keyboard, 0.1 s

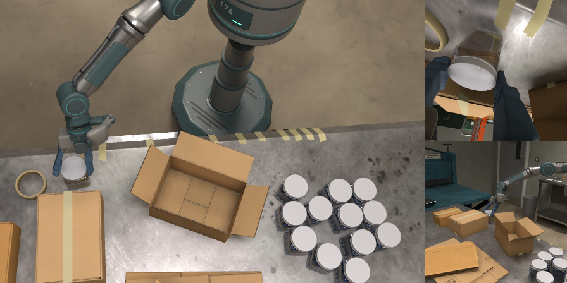R -210 1321 442, 9 87 -49, 99 -1 17, 78. Camera 1408, 11 92 38, 99 -12 0

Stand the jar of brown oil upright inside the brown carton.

> d2 r21 s1 e1 x39
